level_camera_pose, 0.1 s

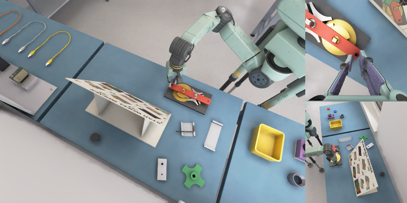R 117 705 428, 0 100 -1, -99 0 -17, 18. Base. Camera 776, 2 92 40, 100 -2 0
R529676357500600499401500483018 B500500500

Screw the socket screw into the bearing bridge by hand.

R529676357500600499414500450018
